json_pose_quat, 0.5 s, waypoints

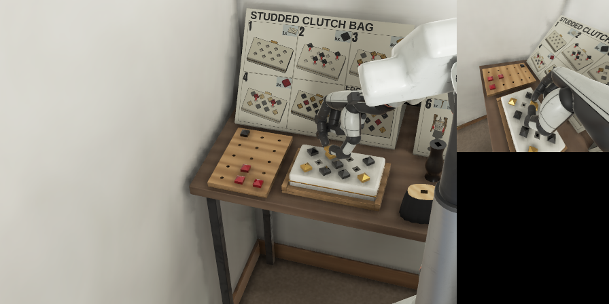R 557 -11 67, -4 35 -94, 100 5 -3, 4, tips 24 48 155, 26 83 157, 9 64 89, -14 61 80, -31 59 73. Camera -431 504 1026, 73 -21 -65, -34 -94 -9
{"arm": {"position": [0.557, -0.011, 0.067], "rotation": [0.138, -0.678, -0.713, -0.114], "gripper": 0.004, "thumb": [0.024, 0.048, 0.155], "index": [0.026, 0.083, 0.157], "middle": [0.009, 0.064, 0.089], "ring": [-0.014, 0.061, 0.080], "little": [-0.031, 0.059, 0.073]}}

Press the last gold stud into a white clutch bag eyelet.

{"arm": {"position": [0.540, -0.054, 0.054], "rotation": [0.135, -0.703, -0.689, -0.112], "gripper": 0.000, "thumb": [0.025, 0.054, 0.152], "index": [0.027, 0.076, 0.154], "little": [-0.030, 0.059, 0.073]}}
